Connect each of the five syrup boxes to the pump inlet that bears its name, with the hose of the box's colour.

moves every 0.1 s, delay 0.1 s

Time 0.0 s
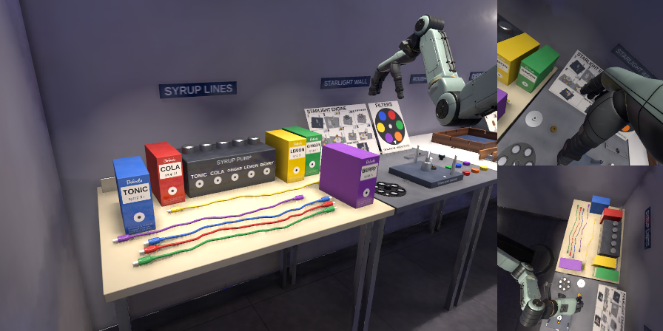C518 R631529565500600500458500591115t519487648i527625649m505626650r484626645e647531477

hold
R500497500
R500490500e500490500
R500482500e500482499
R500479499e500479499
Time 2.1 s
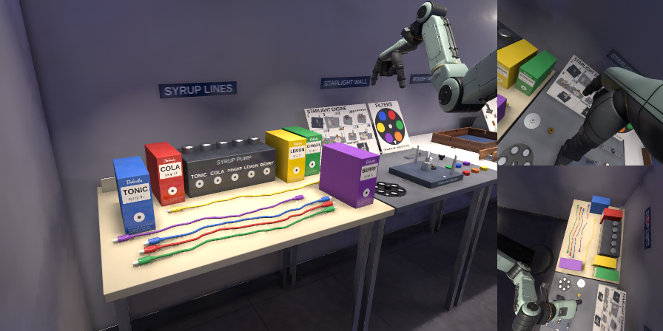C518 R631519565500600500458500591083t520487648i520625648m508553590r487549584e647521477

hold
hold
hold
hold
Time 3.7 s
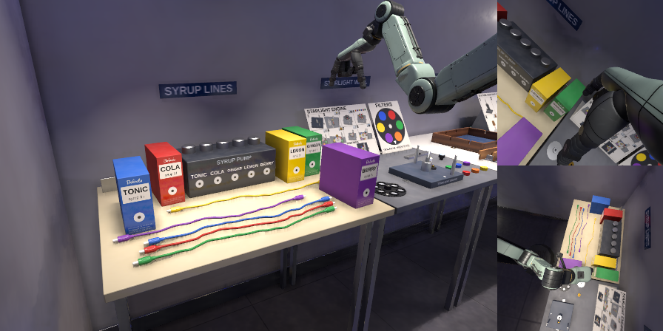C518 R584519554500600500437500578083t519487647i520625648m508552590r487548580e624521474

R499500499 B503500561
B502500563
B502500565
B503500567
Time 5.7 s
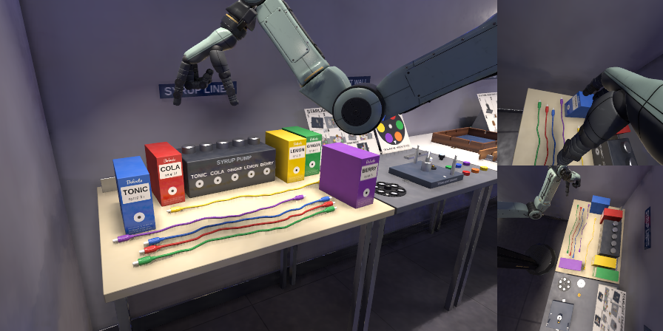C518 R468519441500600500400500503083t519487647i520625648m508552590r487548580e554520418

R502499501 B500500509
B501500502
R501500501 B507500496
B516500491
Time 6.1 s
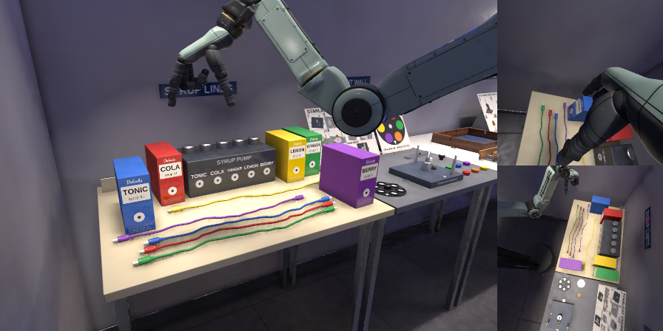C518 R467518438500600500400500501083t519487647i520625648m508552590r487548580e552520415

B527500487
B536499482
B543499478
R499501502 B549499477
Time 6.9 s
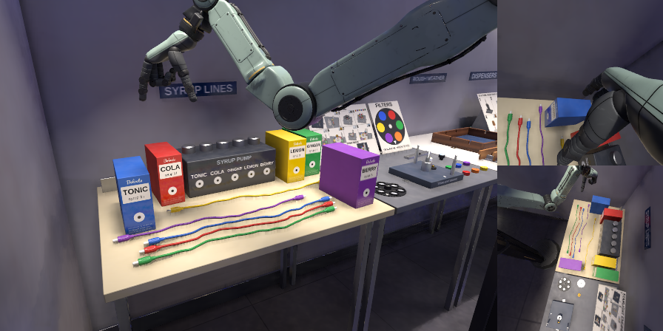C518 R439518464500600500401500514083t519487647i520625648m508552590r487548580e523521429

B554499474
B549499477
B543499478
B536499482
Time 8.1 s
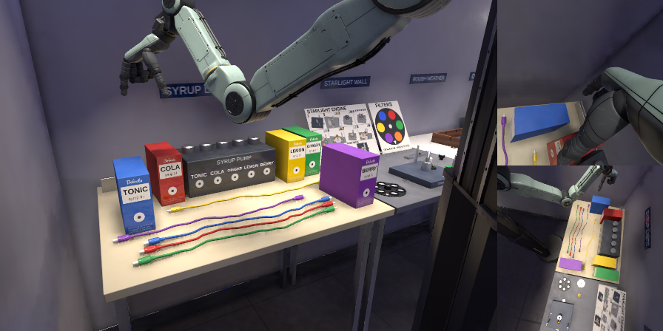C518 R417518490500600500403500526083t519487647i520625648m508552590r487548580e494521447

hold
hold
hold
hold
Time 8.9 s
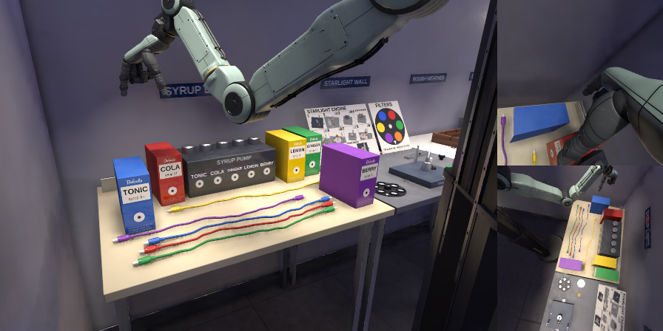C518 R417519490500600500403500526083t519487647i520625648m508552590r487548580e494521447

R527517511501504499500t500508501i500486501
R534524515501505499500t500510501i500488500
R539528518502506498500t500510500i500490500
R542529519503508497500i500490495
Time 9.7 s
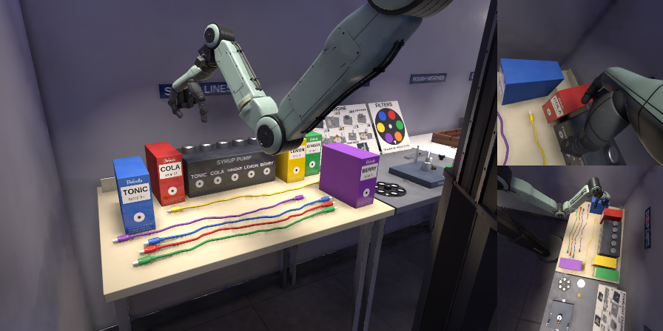C518 R450541504505600505411502545050t520504649i521592637m508552590r487548580e514540444

R545529520504510496500t500509494i501491496
R544529519504510496500t501511487i501491499
R543530519503511496500t502512482i501495500
R543531519504511496500t502511486i501496500
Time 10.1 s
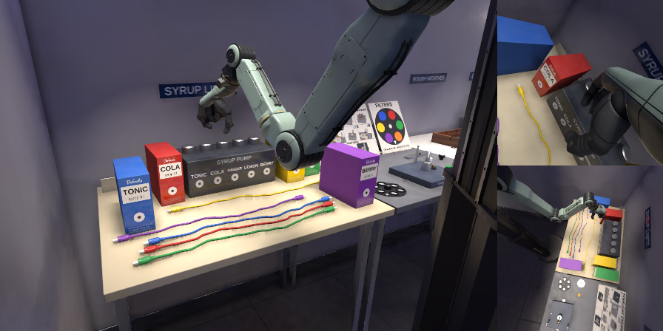C518 R470555514511599509419504559030t520517640i523581630m508552590r487548580e526549440

R543531518504511496500t501510492i500498500
R544531518504511497500t501509498
R544531518504510497500
R545532518504510496500
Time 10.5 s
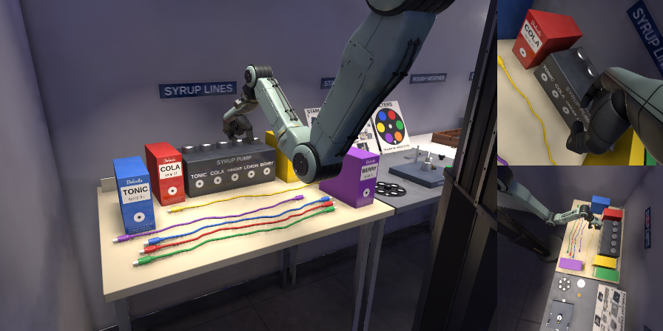C518 R490568522518598511431504572017t522530629i523579631m508552590r487548580e536555434

R545532517504511496500t500502500
R545531517504511496500
R545530518504510497500t500502500
R544530519504510497500t500500499i500497499m500500499r500500499
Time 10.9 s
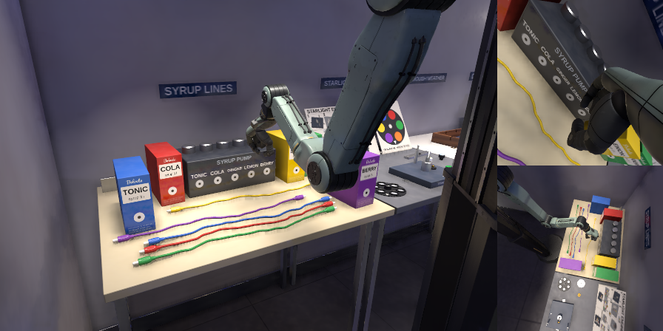C518 R511582530525596513443504582014t522533629i523579631m508552590r487548580e545559428

R544530520503510497500t500504498i501494498m500500497r500500497
R543531520503509497500t500500499i500499500m500500501r499500500
R543532519504508497500t500500501i500502501m500500501
R543533518504507497500t500499501r500500501
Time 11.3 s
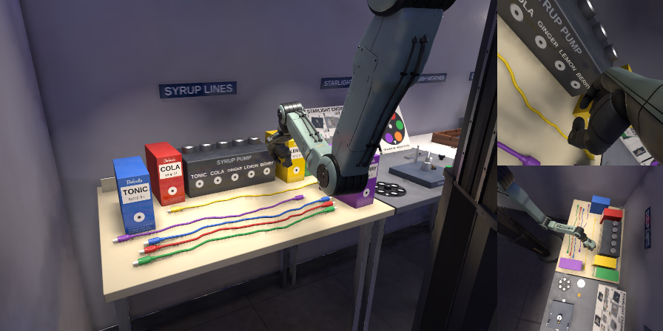C518 R531596539530594513456502590010t522535628i524576630m508552589r486548579e550561426

R537533516503506498500
R529531513502505498500
R518525509502504499500
R509518506
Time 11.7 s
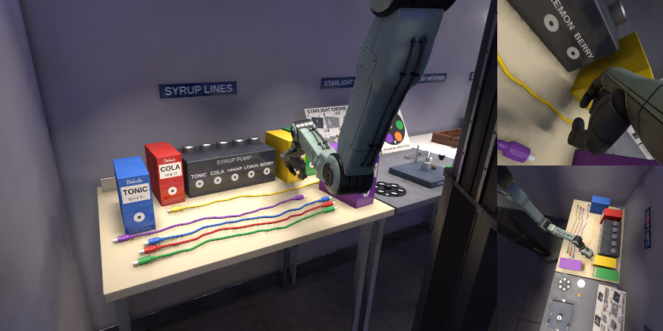C518 R546610545534593512464501593012t522534629i524578631m508552589r487548580e554561427

R504509503
hold
hold
hold
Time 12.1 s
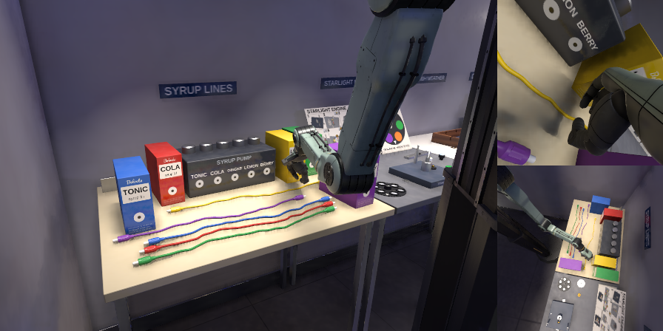C518 R548614546534593513465500594012t522534629i524578631m508552589r487548580e554561427

hold
hold
R499503492502499500500t500503500i500497500
R498507485503498500500t500505498i500496498m500500499r500500499
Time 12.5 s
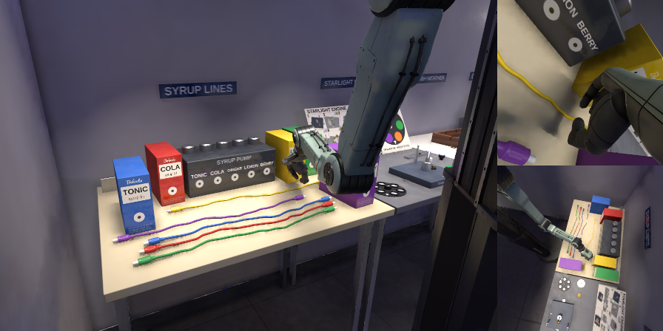C518 R548614546534593514465499594012t522534629i524578631m508552589r487548580e554561427

R496509485503498501500t500501500i500499500m500500501r499500500
R494510491t500500499i500498499m500500501r499500500
R492512503499501499500t500505498i501493498m500500498r500501498
R491513514496502499500t500501501i500500501m500501500r501500501
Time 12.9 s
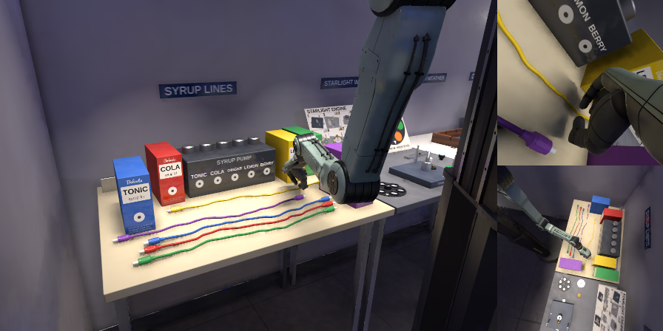C518 R546618541533593517463496593007t522537628i524575630m508552590r486548579e555563420

R493514512497502500500t500503499i500497499m500500499r501500499
R498514504499501500500t500498502i499504502m500500501r500500501
R500508499t500498501m500500501r500500501
R501504497
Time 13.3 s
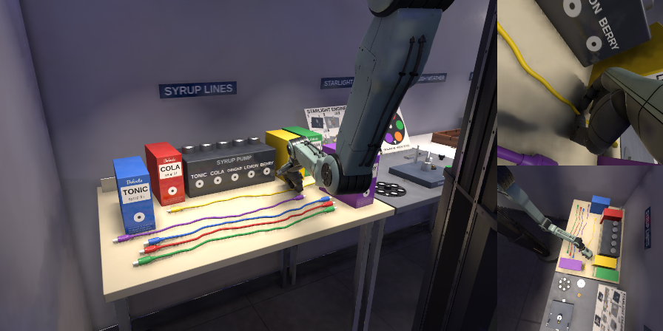C518 R544624545535593513465499594003t522540627i524571628m508552589r487549579e553561426

Rt500497501i499504502
Ri499504502
Rt500501501i500501502
Rt500504501i500498502
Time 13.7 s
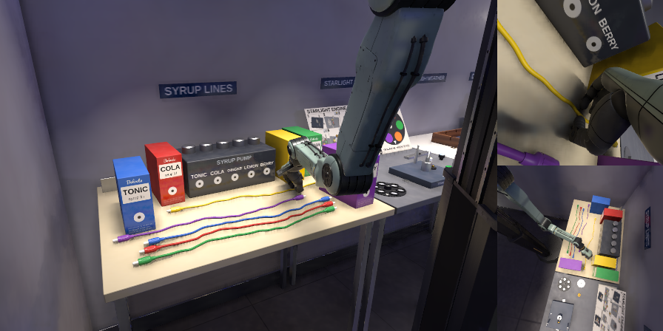C518 R544623545534593514465499594006t522538628i524573629m508553590r487548580e553561426

R500504498i500497502
Rt500504500i500497501
Rt500503500i500496501
Rt500503500i500496501
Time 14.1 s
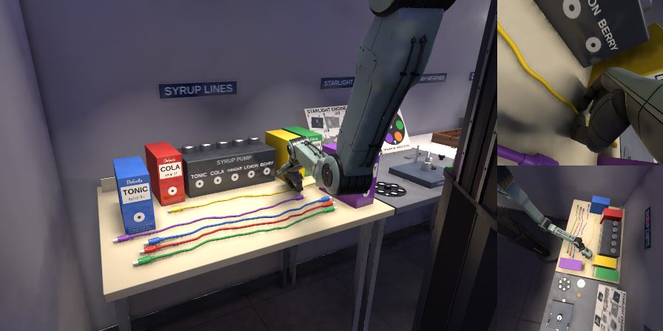C518 R543623545534593514465499594000t522543628i524571630m508553590r487548580e553561426

R499504496t500503500
R492503493t500503500i500496501
R483502489t500504500i500496501
R475502485t500504500i500496501
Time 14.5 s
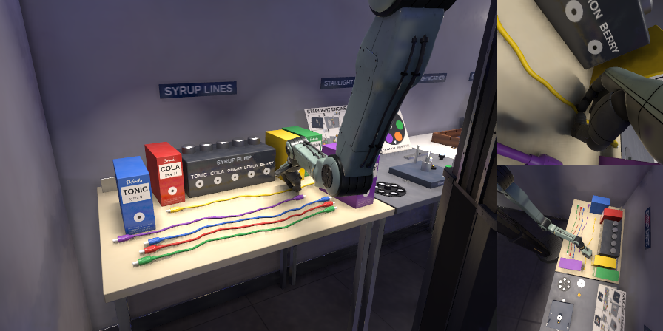C518 R541623544534593514465499594000t522546629i525566630m508553590r487548580e553561426

R470502482t500505500i500496500
R468504480t501504497i501496498r500500499
R468505479t502513492i502489493m500500497r500500497
R467505479t503520487i504482488m500499496r500500496
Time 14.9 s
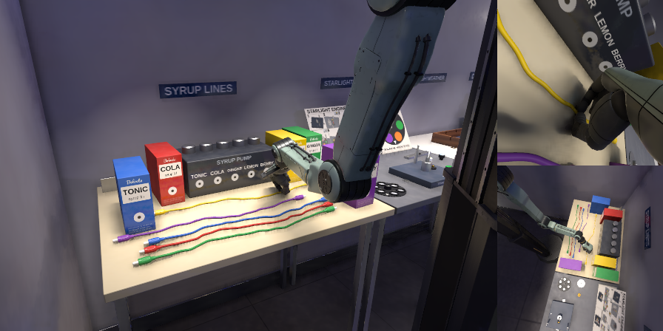C518 R528623536534593514465499594000t522546630i525565631m508553590r487548579e550562421

R467505480t504522486i505480487r500500496
R473504484m500500496r500500496
R481504488m500500496r500500497
R490504493m500500496r500500497
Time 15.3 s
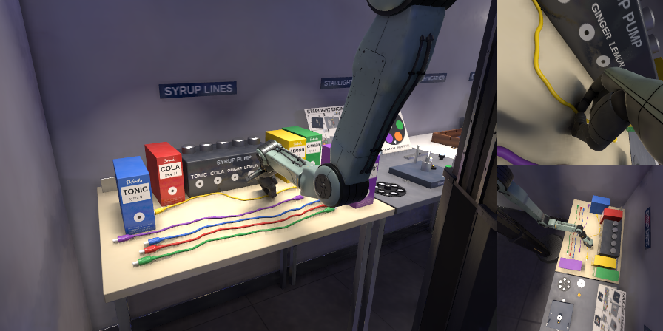C518 R516623529534593514465499594000t522546630i525565631m508552584r487549574e547563417

R496504496m500500496r500501497
Rm500500496r500501497
Rm500500496r500501497
Rt503521487i504481488
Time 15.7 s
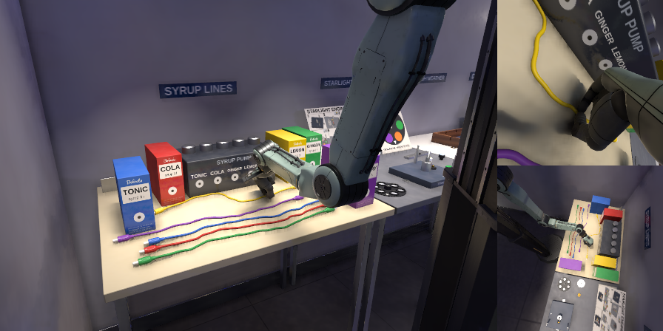C518 R514623529534593514465499594000t522546629i525565631m508552579r487550570e546563417

Rt502513491i502489492m500500501r500500501
R500503499t501498498i500505497m500500506r500499507
Rt500486499i498516500m500500511
Rt501483501i498518501r500499507
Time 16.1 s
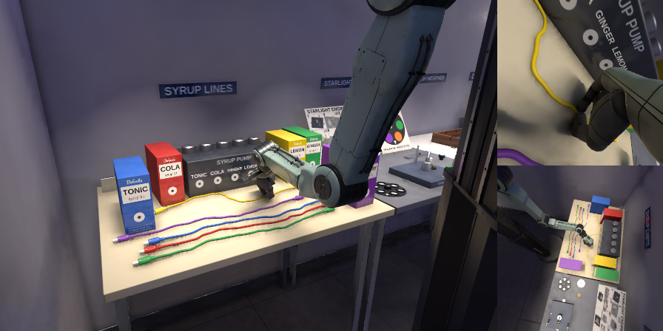C518 R514623528534593513465499594000t522546628i525567629m508552582r487549574e546563417

Rt501483501i498515502r500500505
Rt500491501i498510502m500501502
Rt500495500i499506501
Rt500499500i500502501
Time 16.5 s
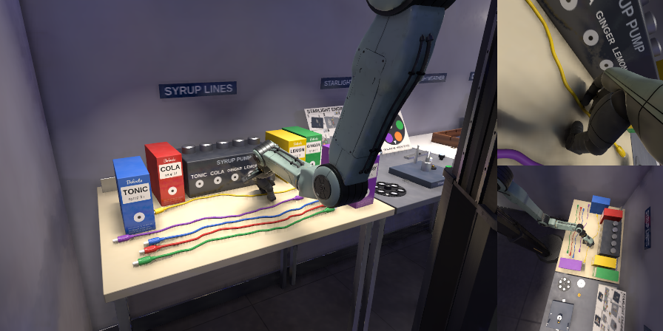C518 R514623528534593514465499594022t522527629i523584630m508552589r487549580e546563417

Rt500507498i501493498m500500498r500500498
R500501499t501515496i502486496m500499496r500500496
Rt502521493i504481492
R500498500t501514495i502487495m500500496r500500496
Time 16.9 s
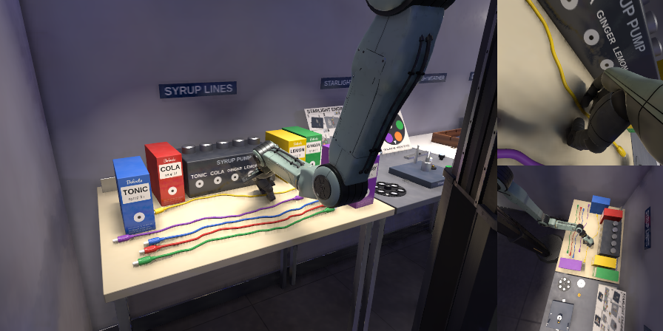C518 R514624528534593513465499594008t523537626i524575627m508552586r487549577e546563417

R501490500t499490504i498511505m500500503r500500503
R504481502i497515507m500500503
R514475509500498500500i498513505
R526473518500495500500m500501502
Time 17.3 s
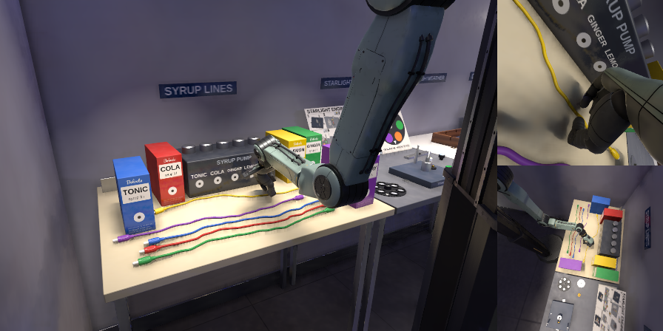C518 R515618529534593514465499594014t522533628i523580630m508552588r487549579e547563417

R538481525499493500500
R545492529500492500500
R545500528500493500500
R539504523500494500500
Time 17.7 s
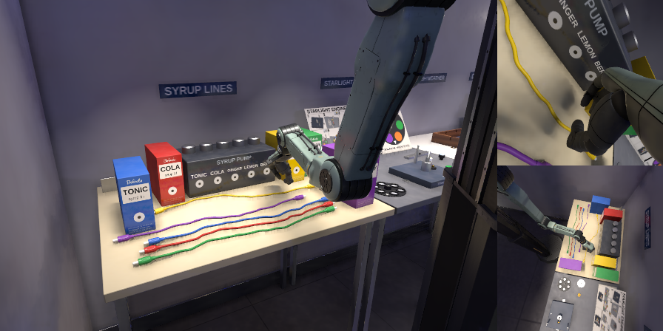C518 R533611541533593517455500589018t522531629i523582630m508553589r487549579e551562422

R528507517
R518509510501499499500
R508505504
R502501501
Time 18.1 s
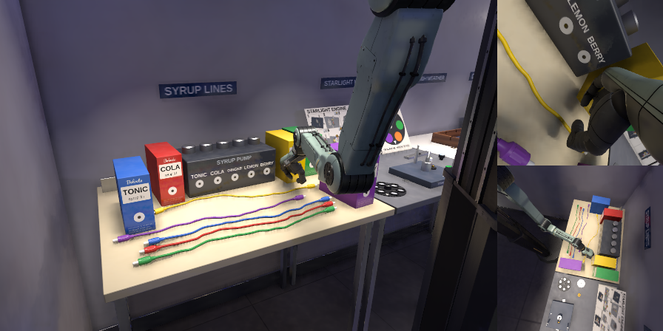C518 R544614547532593518451500587018t522531629i523582630m508553589r487549579e555560427

R500500500500500500500
hold
R499500498500499500500t500502500i500498500
R498503491500495497500t500502499
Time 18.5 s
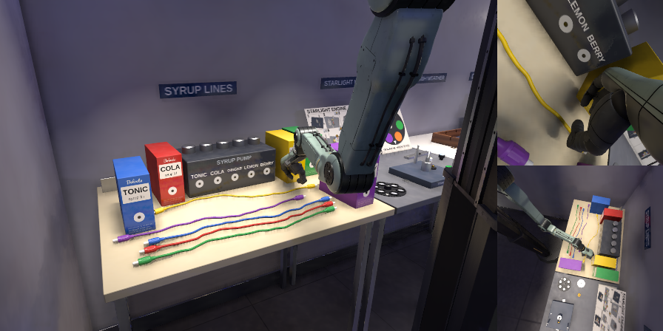C518 R544614547532593519450500587018t522531629i523582630m508553589r487549579e555560428

R498505484500492495500t501507498i501493498m500500498r500500498
R502506484501494495500t500501500i500499500m499500500r500500501
R509506489501499496500t500504499i500495499m500499499r500500499
R517505500500507500500t499498501i499502501m500500501r500500501
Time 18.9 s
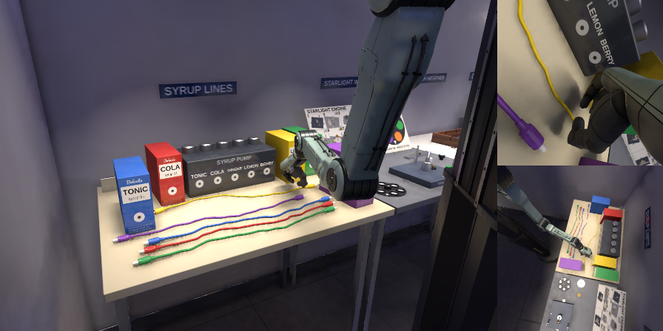C518 R544617542537590522443503582011t523535628i523578630m508553589r487549579e555562422

R522504511500513503500m500500501
R523506516500515505500
R521510514500515505500
R513513509500510503500
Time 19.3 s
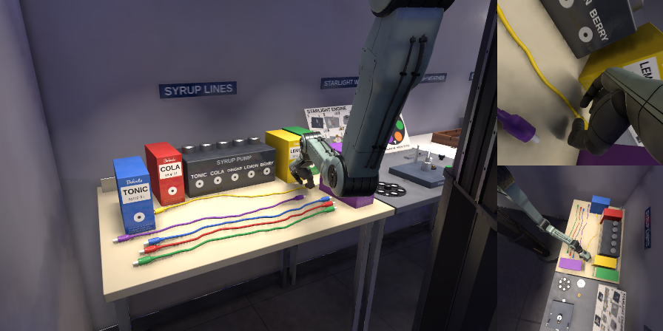C518 R555620546535593514463500593013t522534629i523579630m508553590r487549579e557561426

R506516503500504501500
R502510500
hold
hold
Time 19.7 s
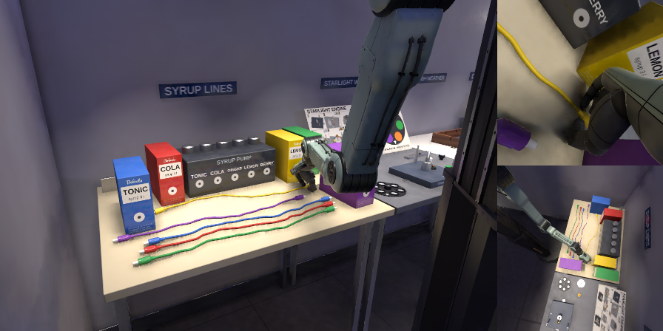C518 R556623548534593513466499594013t522534628i523578629m508553590r487549579e557560428

R500505499t501501500i500500501
Rt500505500i500497501
R500504499
R500504499499501499500i500497501
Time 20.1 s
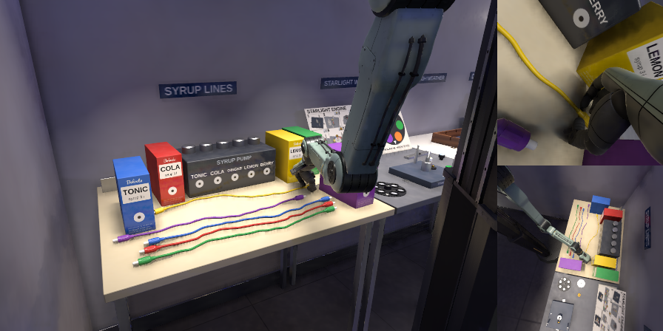C518 R556623548534593513466499594010t522536628i524577629m508553590r487549579e557560428

Ri500497501
R500504498i500497501
Rt500501500i500497501
Rt500502500i500496501
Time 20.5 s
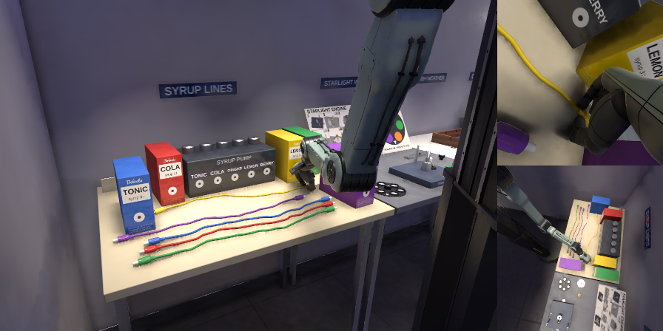C518 R556623548535593513467499594006t522539628i524574629m508553590r487549579e557560429

R500502498t500503500
R499496498t500503500i500497501
R499489498499498499500t500503500i500496501
R499486499498493496500t501504500i501495500
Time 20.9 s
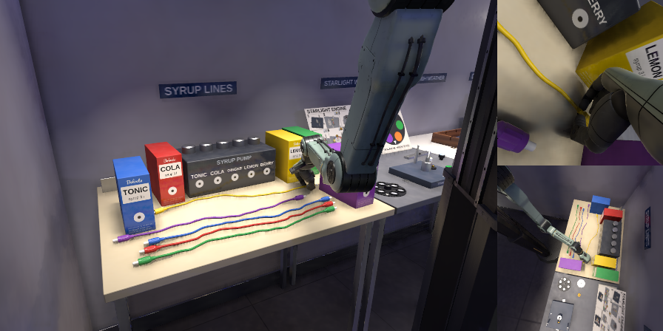C518 R556622548535593512467500594001t522541629i524570631m508553590r487549579e556560428

R499488499495487493500t501505498i501495498m500500498r500500499
R499492500494481489500t502511495i502490494m500500496r500500496
R499495500493478487500t500499500i500499500m500500501r500500501
R499496499493478486500t499500502i500498502m500500502
